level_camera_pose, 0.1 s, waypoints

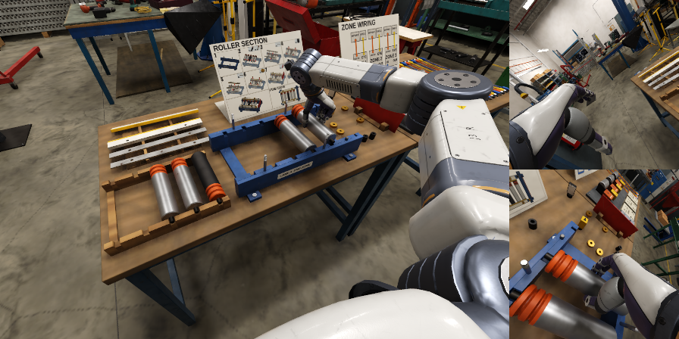R 202 444 650, -13 99 -7, 88 14 45, 41, tips 15 20 124, 24 76 125, 6 76 125, -10 43 56, -22 42 51. L -530 163 89, -19 91 38, 41 42 -81, 96, tips 15 12 123, 21 -106 124, 4 -106 125, -13 -107 122, -28 -104 102. Base. Camera 537, 0 72 69, 100 0 0
R550611413487599493588514545041t500500500i500500500m500500500r500500500l500500500 L368541272481591538541542419096t500500500i500500500m500500500r500500500l500500500 B500500500

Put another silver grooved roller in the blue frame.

R550611412487599494588514545026t503534489i498482496m499482494 L368541272481591537541542419096
